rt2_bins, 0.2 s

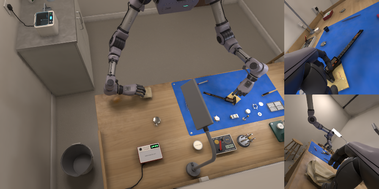R 467 -331 43, 12 65 -75, 15 74 66, 44, tips 15 17 124, 23 76 125, 5 76 125, -13 76 121, -34 77 109. L 615 331 40, 1 -2 -100, -58 82 -2, 23, tips 15 -20 108, 23 -72 109, 5 -44 74, -11 -40 66, -27 -38 59. Base. Camera 1087 -490 1178, -46 13 -88, 23 97 2

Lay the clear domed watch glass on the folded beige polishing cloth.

0 122 128 126 128 110 133 139 128 128 128 128 128 128 128 128 128 128 128 128 128 128 128 128 128 128 128 128 128 195 128 128 128 128 128 128 128 128 128 128 128 128 128 128 128 128 128 128
